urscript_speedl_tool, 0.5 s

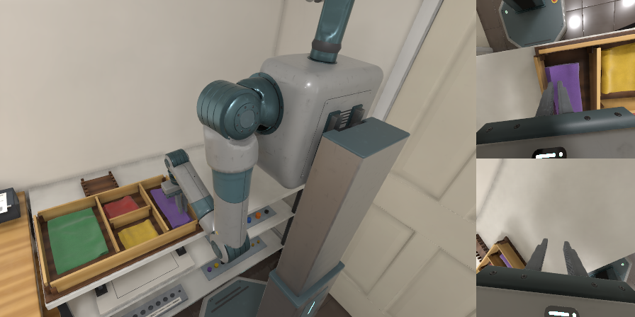R 96 727 1021, -37 93 8, 90 38 -21, 40. L -133 805 776, 7 100 6, -80 9 -59, 10. Base. Camera 855, 7 56 83, 99 -12 0

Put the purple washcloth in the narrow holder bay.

speedl(in_tool([0.000, 0.000, 0.000, 0.00, 0.00, 0.00]), a=5) # right
rq_move(175) # right
speedl(in_tool([0.000, 0.008, -0.016, 0.01, -0.07, -0.01]), a=5) # left
rq_move(235) # left
set_base([0.000, 0.000, 0.000])
